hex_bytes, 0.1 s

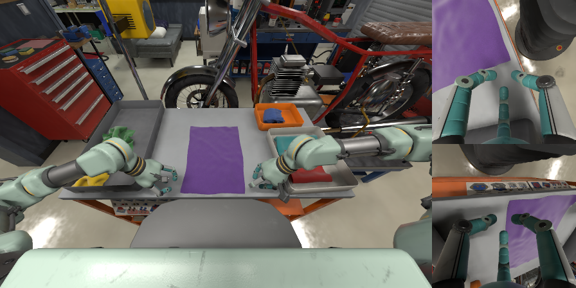R 159 537 228, -35 94 4, -82 -32 47, 30, tips 0 -23 147, 20 12 147, -20 11 147. L -183 535 226, 38 92 7, 9 4 -100, 30, tips 0 23 146, 20 -12 146, -20 -12 147. Base. Head 0 52. Camera 1486, 0 79 61, 100 0 0

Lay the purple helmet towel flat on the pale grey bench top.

7FE83181182E7F78039148007BD80183981D8007C782380082A7EE8147EA7CA88E8F180083D8008397E38007CC7E3800800800800800800
